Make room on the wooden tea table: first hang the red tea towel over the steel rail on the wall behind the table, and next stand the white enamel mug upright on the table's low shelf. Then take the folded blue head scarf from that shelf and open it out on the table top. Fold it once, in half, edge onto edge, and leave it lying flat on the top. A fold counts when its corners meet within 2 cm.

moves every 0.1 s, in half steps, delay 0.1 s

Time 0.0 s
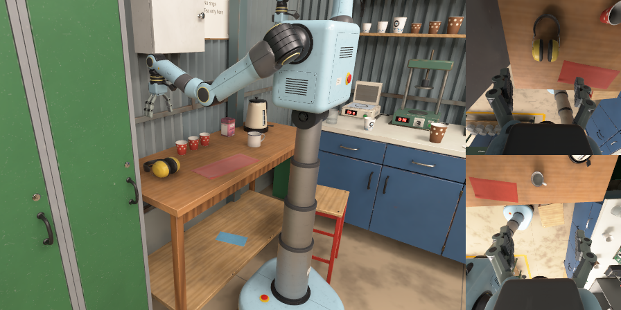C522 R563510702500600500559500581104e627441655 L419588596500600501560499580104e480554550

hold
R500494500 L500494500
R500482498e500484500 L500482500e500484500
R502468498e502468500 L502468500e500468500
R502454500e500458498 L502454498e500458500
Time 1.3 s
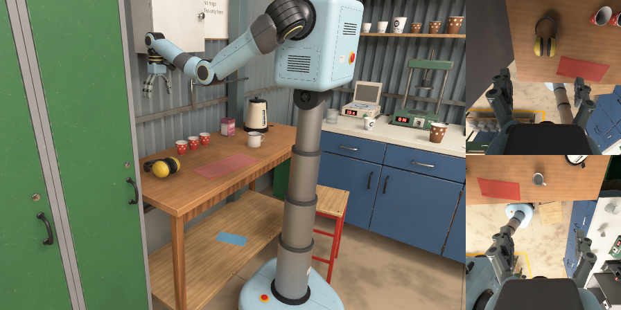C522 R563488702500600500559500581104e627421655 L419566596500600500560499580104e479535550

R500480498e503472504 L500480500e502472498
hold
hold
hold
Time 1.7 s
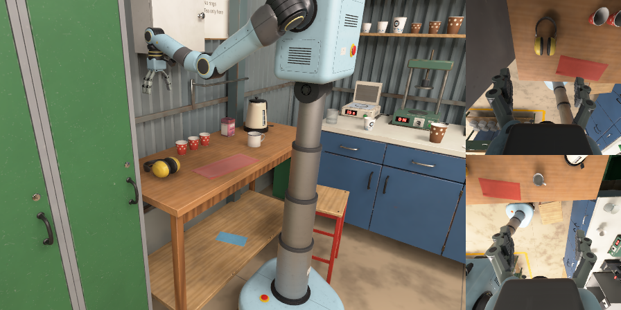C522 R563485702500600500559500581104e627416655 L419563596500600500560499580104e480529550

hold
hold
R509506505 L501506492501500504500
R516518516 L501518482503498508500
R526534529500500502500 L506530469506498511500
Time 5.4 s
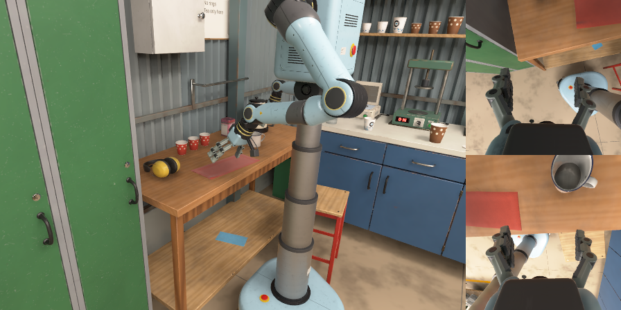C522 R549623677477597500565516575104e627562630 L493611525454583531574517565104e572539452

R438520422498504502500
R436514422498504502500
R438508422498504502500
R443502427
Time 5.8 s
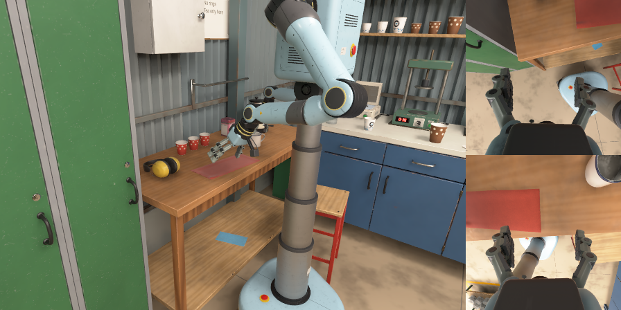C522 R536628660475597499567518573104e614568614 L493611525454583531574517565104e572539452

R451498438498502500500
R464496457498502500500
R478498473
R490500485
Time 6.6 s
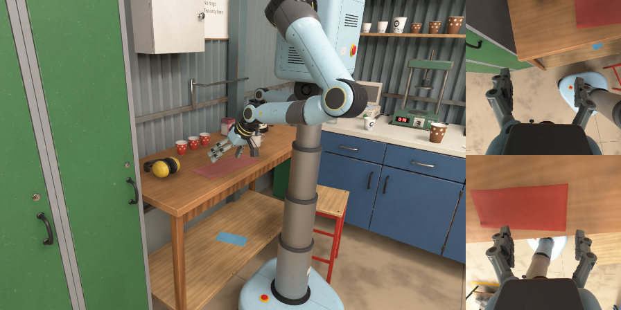C522 R524628645475597499568519571104e603568599 L493611525454583532574517565104e572539452

R488536504501500490488
R479564507499500482500
R473584510500498474467
R473590508498498474500
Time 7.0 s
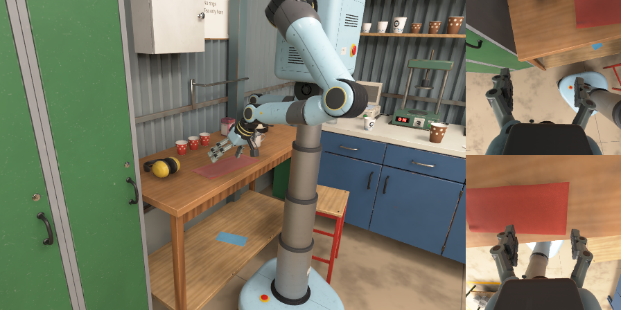C522 R520639646485599498569512571089e596567602 L493611525454583532574517565104e572539452

R477586505497498480470
R486570504502500486500
R495552505507500491500
R498536500
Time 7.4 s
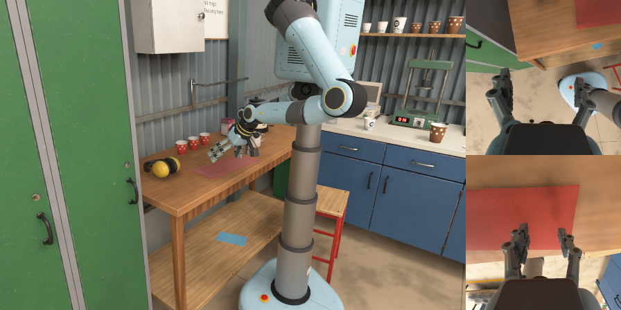C522 R516656647500600499569501572055e579562612 L493611525454583531574517565104e572539452

R500524500
R500514502
hold
R502502500
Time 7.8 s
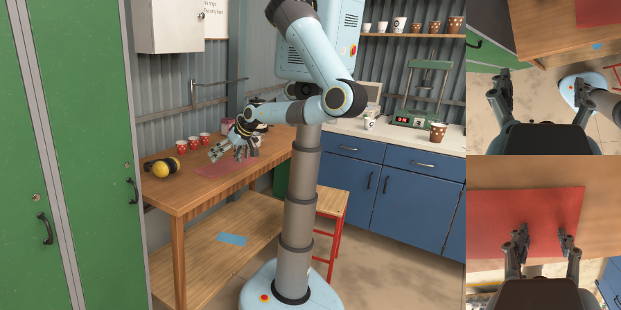C522 R516661647500600500569500572055e575560615 L493611525454583532574517565104e572539452

hold
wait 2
R500504500500500500496
hold
R500504498500500500490
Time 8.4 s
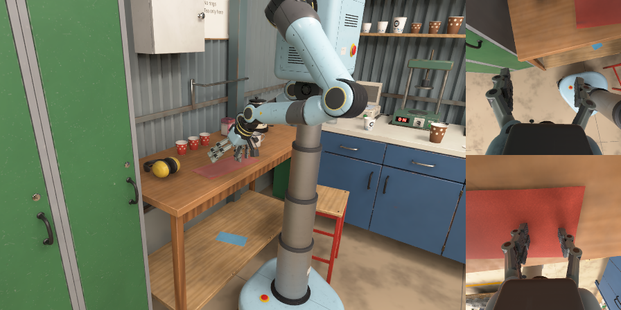C522 R516661647500600500569500572053e575560615 L493611525454583532574517565104e572539452

R499504496500500500490
R499504496500500500490
hold
R499506496500500500490
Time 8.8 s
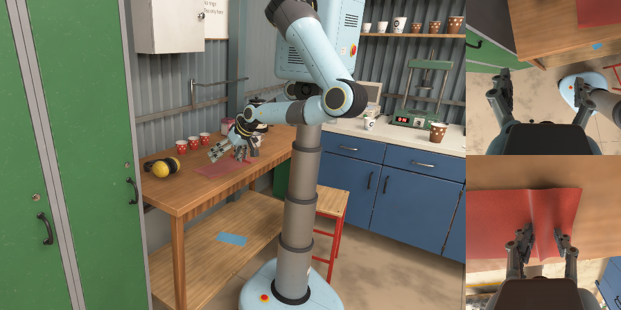C522 R515661647500600500569500572037e574560615 L493611525454583532574517565104e572539452

hold
R499506496500500500490
hold
R501506496498500500490
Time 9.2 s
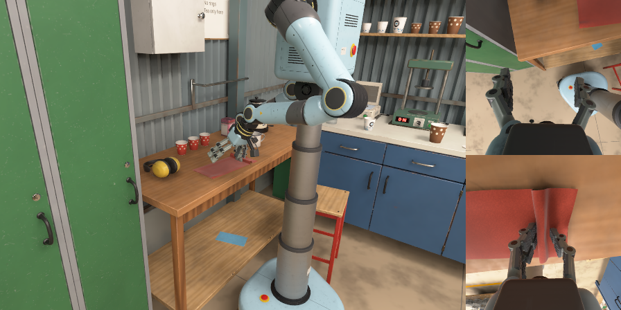C522 R515661646500600501569500572021e574560615 L493611525454583532574517565104e572539452

R501506496
R499504496500500498493
R499504496
R499502496500500500495
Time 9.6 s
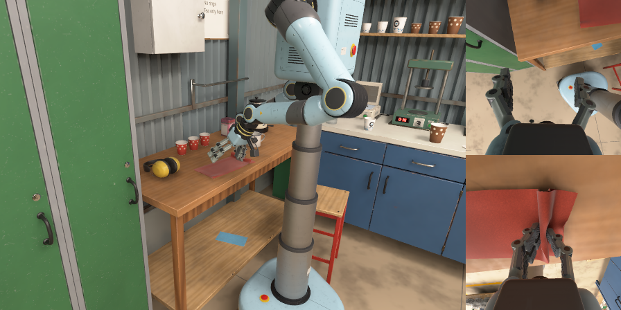C522 R514661646500600500569500572009e573560615 L493611525454583532574517565104e572539452

R500492498498500502495
R500478502497500505500
R501456510497500508500
R504438516500500512500
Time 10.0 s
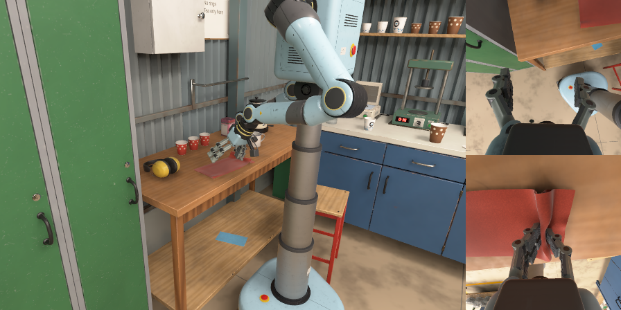C522 R514658646498600499569502572007e575561613 L493611525454583532574517565104e572539452

R505424520502500514500
R503418522506500511500
R501416524506502511500
R500416526504504514500
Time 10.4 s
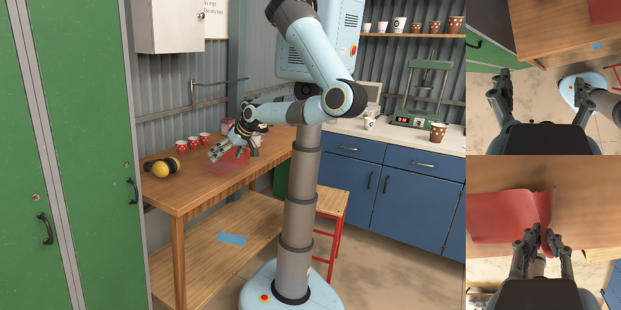C522 R515643650489599501569507572007e586565608 L493611525454583532574517565104e572539452

R498416529502510516500
R497418533503518518500
R493418537505524521500
R491418538505526523500
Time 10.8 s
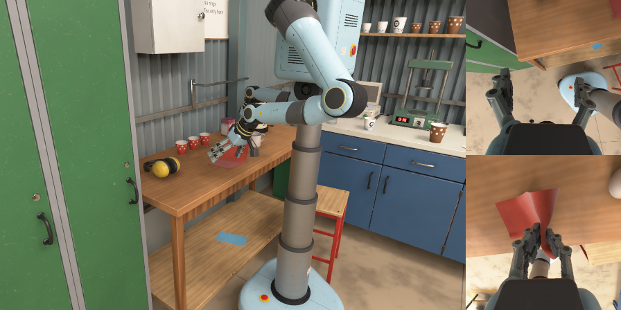C522 R514625656477597505573514567007e592567607 L493611525454583532574517565104e572539452

R492418540505528523500
R492418540505530523500
R492418542505530523500
R492418542503528524500
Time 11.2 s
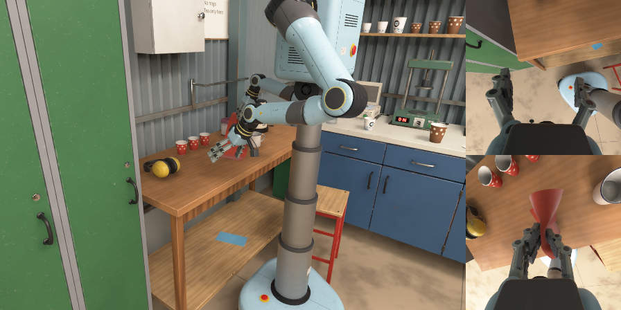C522 R512607665463592515582524551007e597567609 L493611525454583532574517565104e572539452

R490418542503528524500
R490418546503528524500
R489416550503524524500
R490414556501522524500
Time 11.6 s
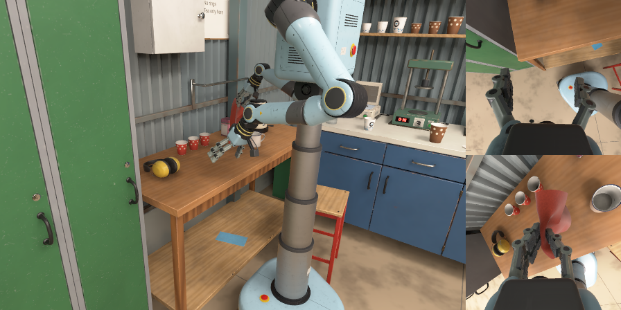C522 R510590674452584527586538533007e599567614 L493611525454583532574517565104e572539452

R490414560497522523500
R489412564495520523500
R489412566497518523500
R489412564497518525500
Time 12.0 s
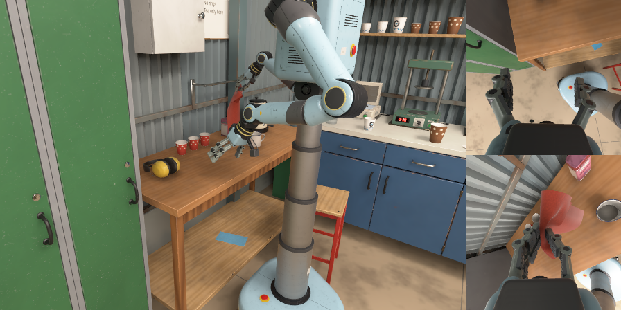C522 R508571687444575535583553519007e600564629 L493611525454583532574517565104e572539452

R489412564497518525500
R489412564497518523500
R489412566497520523500
R491412566497520523500
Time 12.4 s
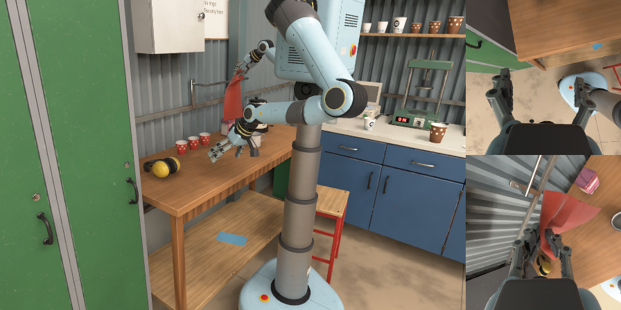C522 R505552702437566541574567506007e599558644 L493611525454583532574517565104e572539452

R491412564497518525500
R491412564497518525500
R491412566497520523500
R491410566497520523500
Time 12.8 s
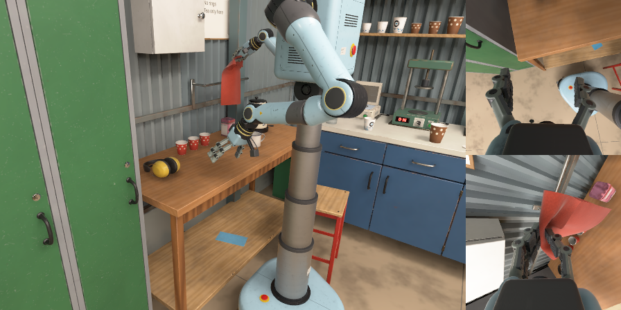C522 R503532716433555549561579494007e597549656 L493611525454583532574517565104e572539452

R489412564497520523500
R489416564497518523500
R483426565497516521500
R475442566499514518500
